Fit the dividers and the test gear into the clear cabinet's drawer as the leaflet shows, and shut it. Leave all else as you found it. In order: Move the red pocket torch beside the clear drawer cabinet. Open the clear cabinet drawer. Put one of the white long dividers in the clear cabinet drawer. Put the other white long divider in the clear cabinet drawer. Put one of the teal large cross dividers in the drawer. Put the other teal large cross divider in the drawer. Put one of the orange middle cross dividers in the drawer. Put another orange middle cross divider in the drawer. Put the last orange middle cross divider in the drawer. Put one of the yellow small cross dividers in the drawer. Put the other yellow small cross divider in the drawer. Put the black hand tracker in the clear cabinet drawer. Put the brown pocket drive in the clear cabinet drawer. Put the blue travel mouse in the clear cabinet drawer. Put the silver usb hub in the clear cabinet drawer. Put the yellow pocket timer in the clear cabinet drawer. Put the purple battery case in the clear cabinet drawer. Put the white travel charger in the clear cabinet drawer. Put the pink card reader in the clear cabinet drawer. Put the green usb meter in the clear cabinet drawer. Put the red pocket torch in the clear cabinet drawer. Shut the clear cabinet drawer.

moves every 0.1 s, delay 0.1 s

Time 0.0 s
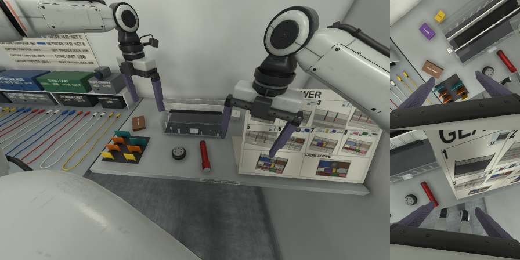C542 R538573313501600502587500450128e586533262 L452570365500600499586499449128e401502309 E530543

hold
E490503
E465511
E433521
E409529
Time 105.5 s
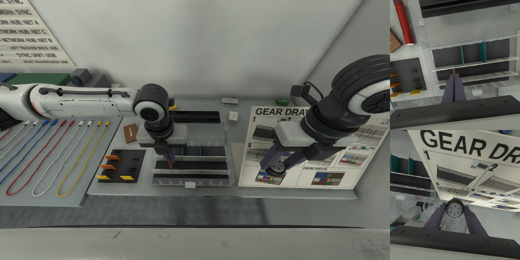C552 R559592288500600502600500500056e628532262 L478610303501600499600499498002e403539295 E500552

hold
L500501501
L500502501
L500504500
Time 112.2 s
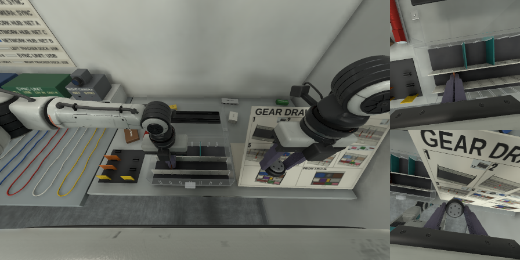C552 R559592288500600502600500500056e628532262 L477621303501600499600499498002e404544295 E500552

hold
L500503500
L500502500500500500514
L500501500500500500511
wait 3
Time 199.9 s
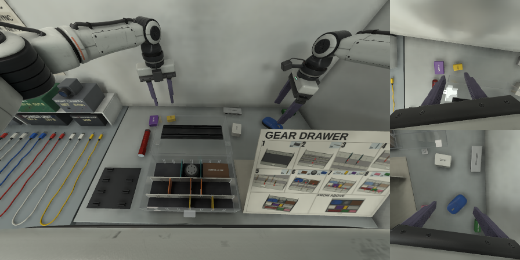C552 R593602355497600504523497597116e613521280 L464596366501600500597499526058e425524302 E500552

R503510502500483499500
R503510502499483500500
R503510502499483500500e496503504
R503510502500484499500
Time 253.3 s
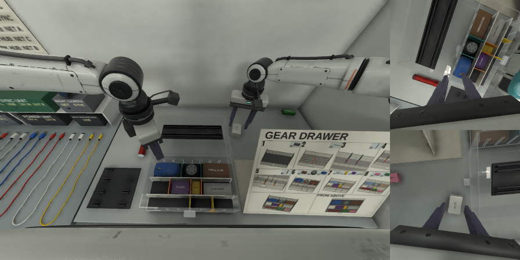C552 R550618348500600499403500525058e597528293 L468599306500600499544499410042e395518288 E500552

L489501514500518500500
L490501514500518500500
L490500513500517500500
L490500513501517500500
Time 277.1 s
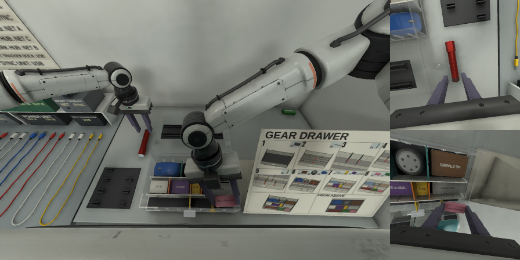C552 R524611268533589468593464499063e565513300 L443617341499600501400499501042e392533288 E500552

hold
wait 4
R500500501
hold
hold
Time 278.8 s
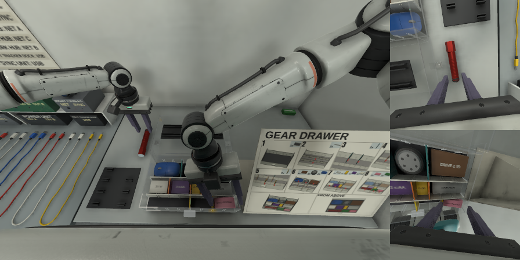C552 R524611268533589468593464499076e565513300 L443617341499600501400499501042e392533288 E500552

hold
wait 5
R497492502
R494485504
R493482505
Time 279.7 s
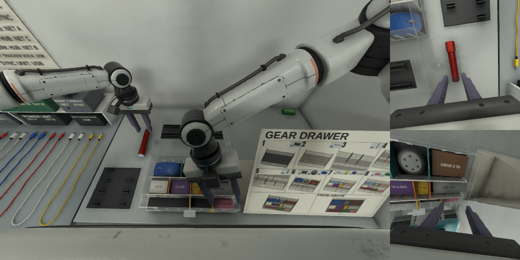C552 R523608268533589468593464499068e565512300 L443617341499600501400499501042e392533288 E500552

R493482506
R494481514503499503500
R494481522507497506500
R495482527508496508500
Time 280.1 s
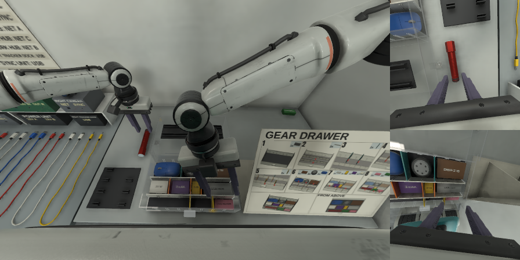C552 R520600273531591472595467498068e566508299 L443617341499600501400499501042e393533288 E500552

R496485532507497508500
R500489538507498506500
R505493542507500505500e517495495
R508497547507500505500
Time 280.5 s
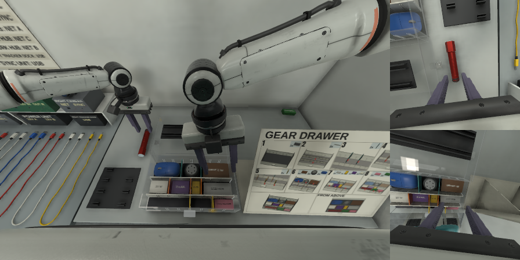C552 R519594286523596482597477500068e573504296 L443617341499600501400499501042e392533288 E500552

R509500549507500505500
R509500550507500504500e514503497
R510499550508500504500
R510499550508501505500
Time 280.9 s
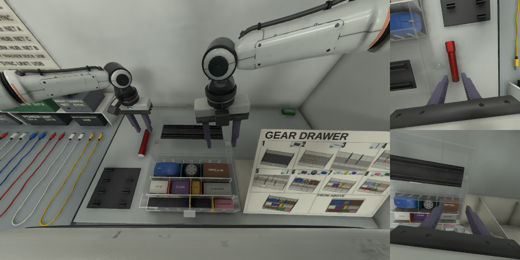C552 R523593310514599493599485497068e581505295 L443617341499600501400499501042e392533288 E500552

R510500549508501505500e511505499
R513501546508500505500
R517500543507500504532
R526501535506501503500
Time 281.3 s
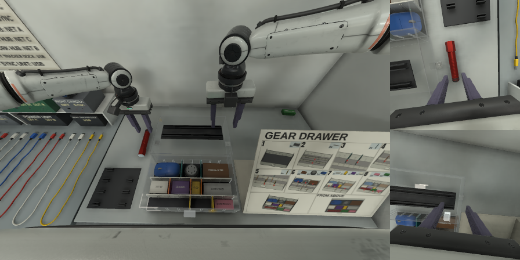C552 R529594331507600504600493495068e586508294 L443618341499600501400499501042e393533288 E500552

R534502528505500502500e521503491
R540503523505500501500
R542502520505501501500
R543503518504501500500
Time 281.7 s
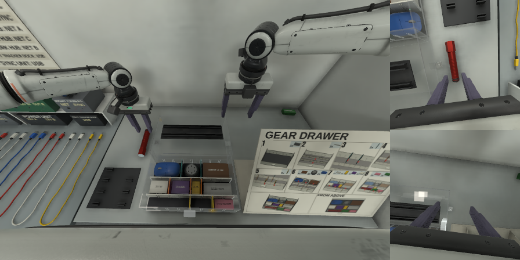C552 R544594344504599511600497494100e595510290 L443617341499600501400499501042e392533288 E500552

R543504518504500500500
R543504518505500501500e522505486
R544503519505501501500
R544502519504501501500
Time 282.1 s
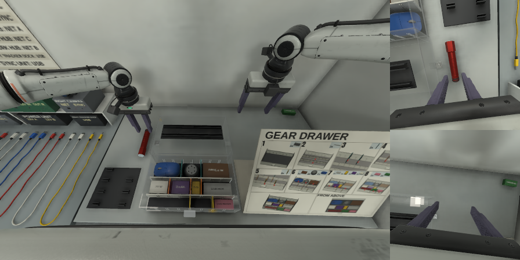C552 R563596352503598518600499493100e606513284 L443617341499600501400499501042e392533288 E500552

R544503518504501500500
R543503519504500500500
R543504518504500501500e511506491
R544503519505501501500
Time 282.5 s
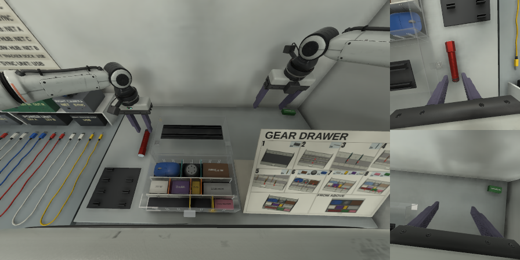C552 R583597360501597523600500493100e614517279 L443618341499600501400499501042e392533288 E500552

R544502519505501500500
R542505518504501500500
R539507517504501500500
R534511514504500500500
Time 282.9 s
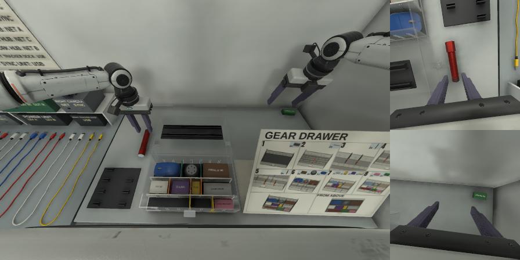C552 R602600368501596529600502492100e617521277 L443618341499600501400499501042e392533288 E500552

R529514512503500499500
R525517511503501498500
R522519510e496509505
R522520509503500499500
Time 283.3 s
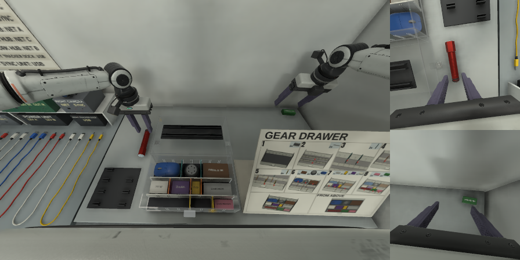C552 R614606373502594533600501491100e617527278 L443618341499600501400499501042e392533288 E500552

R522520510503500499500
R523520509502501499500
R521518509502501498500
R512511505
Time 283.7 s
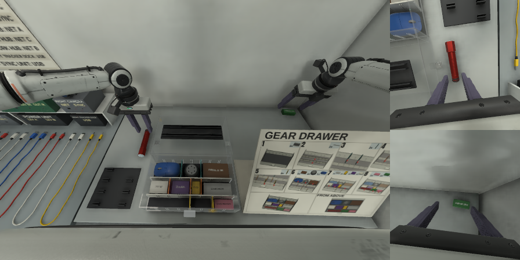C552 R624615377503593536600500491100e614533281 L443618341499600501400499501042e392533288 E500552

R504503502
R500500500501500500500
R500500500
hold
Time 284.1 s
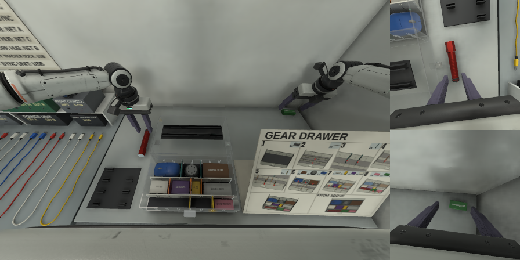C552 R626617378504593537600500491100e614535282 L443618341499600501400499501042e393533288 E500552

hold
hold
Re500495502
hold
hold
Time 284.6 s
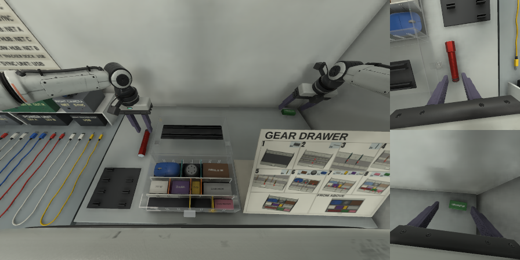C552 R627617378504593537600500491100e613534282 L443618341499600501400499501042e392533288 E500552

R499500500
Re493485506 Le499500500
hold
Re496491503
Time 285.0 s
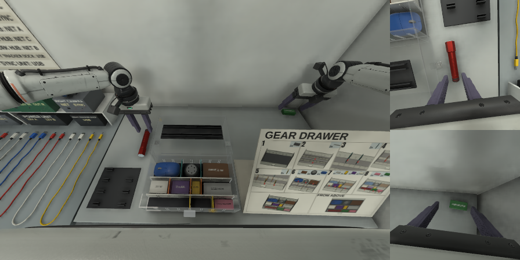C552 R626618378503593537600500491100e612531283 L443618341499600501400499501042e392533288 E500552

hold
hold
hold
R503512505500501500500
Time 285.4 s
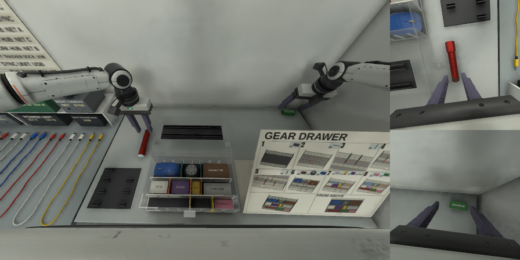C552 R626617378504593537600500491100e611529284 L443618341499600501400499501042e392534288 E500552

R504523510500502500500e487529511 Le499500500
R503523509
R502515506
R500506503
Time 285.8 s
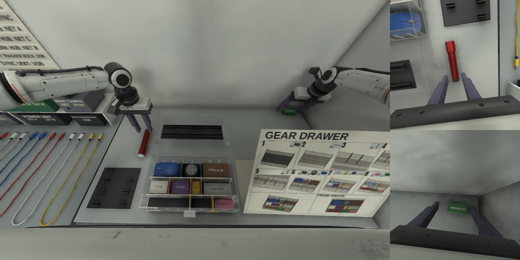C552 R627624381504593537599500489100e607538287 L443618341499600501400499501042e392533288 E500552

R500502501
hold
hold
hold
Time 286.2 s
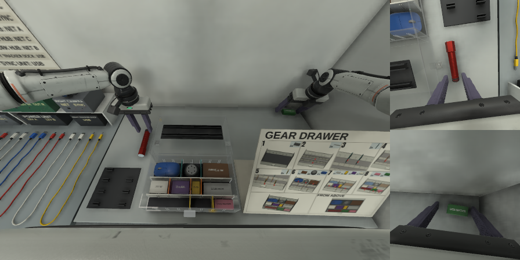C552 R628626382504593537599500489100e605540288 L443617341499600501400499501042e392533288 E500552

R500500500500500500494
hold
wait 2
R500500500500500500494
hold
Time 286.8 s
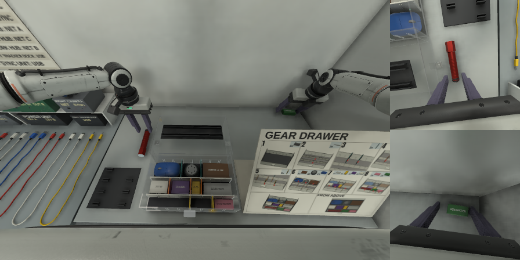C552 R628626382504593537599500489094e605540288 L443618341499600501400499501042e392533288 E500552

R500500500500500500494
hold
R500500500500500500494
hold
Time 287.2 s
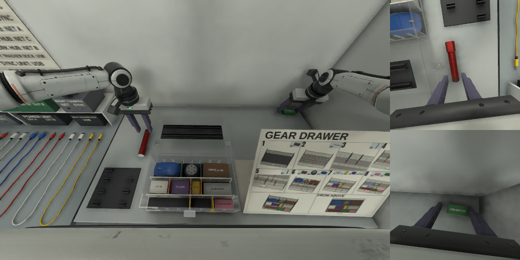C552 R628626382504593537599500489082e605540288 L443618341499600501400499501042e392533288 E500552

R500500500500500500494
hold
R500500500500500500494
hold
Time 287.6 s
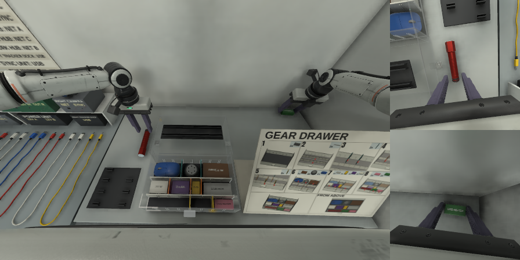C552 R628626382504593537599500489070e605540288 L443618341499600501400499501042e392533288 E500552

R500500500500500500494
hold
R500500500500500500494
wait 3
R500489496
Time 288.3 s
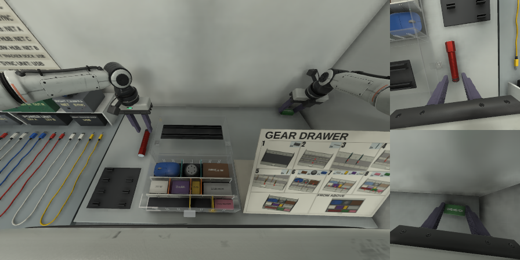C552 R628626382504593537599500489063e605540288 L443618341499600501400499501042e392533288 E500552

R498478491
R492472489e521476483
R484473490
R481474490
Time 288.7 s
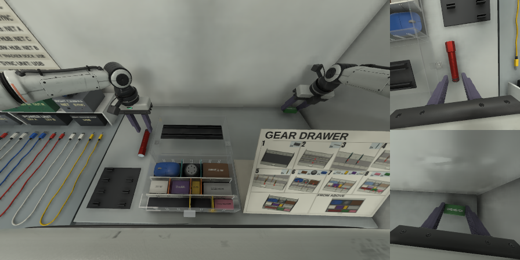C552 R626618379505593538599500489063e612532283 L443617341499600501400499501042e392533288 E500552

R480474490e512485487 Le501495501
R478476490
R475479490
R469484491499499500500
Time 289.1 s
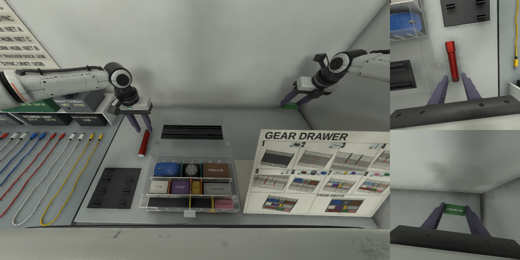C552 R617607374505593538599500489063e617525277 L443618341499600501400499501042e393532288 E500552

R463488492
R457492493500498500500
R454494493500498501500
R453494493499498501500
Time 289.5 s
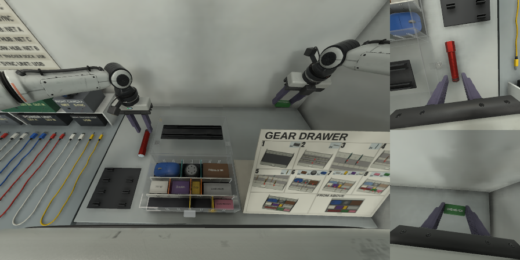C552 R601601371505593537600499490063e617520276 L443618341499600501400499501042e393533288 E500552

R453494493499498500500e488490509
R453494493500498500500
R452494493500498501500
R453495493499498501500e483490513
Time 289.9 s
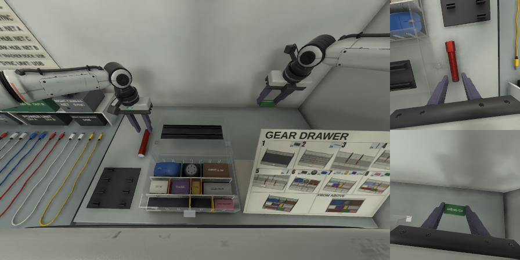C552 R580598368503593537600499493063e613516279 L443617341499600501400499501042e393532288 E500552

R453495493499498500500
R453494493500498500500
R453495492500498500500
R454495491500498501500e476492512
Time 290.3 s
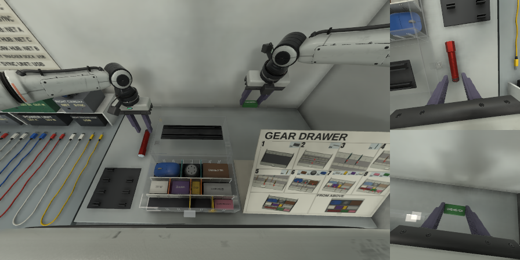C552 R559596365502593537600499496063e604513286 L443618341499600501400499501042e393533288 E500552

R455496490500498501500
R459497487
R462498483
R465499481e481492507
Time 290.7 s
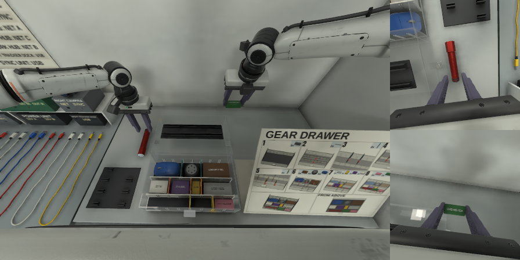C552 R540593360501593537600500498063e595509290 L443617341499600501400499501042e393532288 E500552

R466500480
R467500479
R467500478499499500500
R469499476
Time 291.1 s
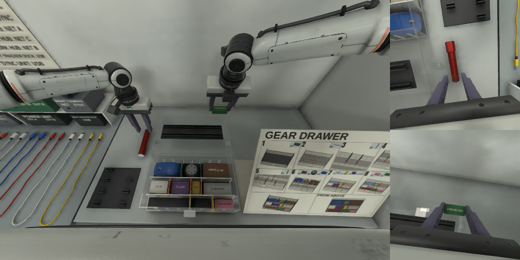C552 R524594351501593537600500498063e586506293 L443617341499600501400499501042e393532288 E500552

R473500474e480492503
R478501470
R484502465
R490503462
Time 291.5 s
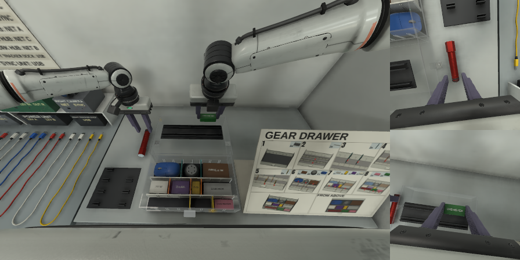C552 R512594339501593537600500499063e578503295 L443618341499600501400499501042e393532288 E500552

R493503460e493491497 L500500500
R494503458
R494503458
R495503458
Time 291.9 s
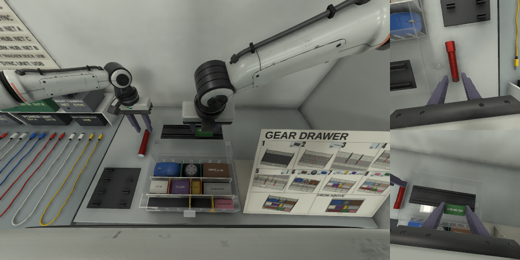C552 R508595322500593537600500499063e575500294 L443618341499600501400499501042e393532288 E500552

R495503458e485492499
R495503459
R495503462
R497501476
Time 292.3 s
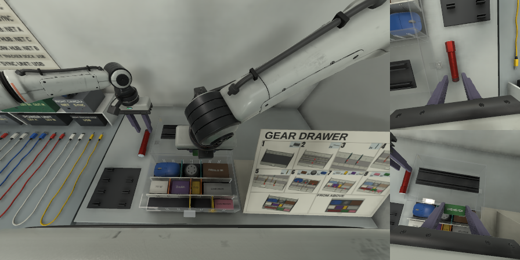C552 R506597303501593537600500499063e569497293 L443618341499600501400499501042e393532288 E500552

hold
hold
hold
hold
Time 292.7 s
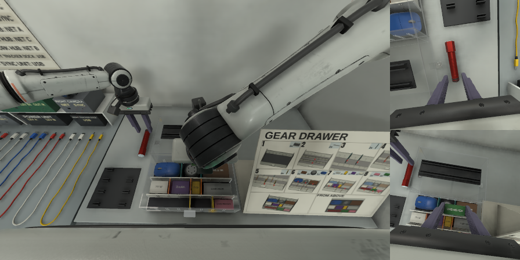C552 R505597297501593536600500499063e566496293 L443618341499600501400499501042e393533288 E500552

L500500502 B498500500
L500500504 B497500500
L500500504 B495500500
L500500506 B493500500
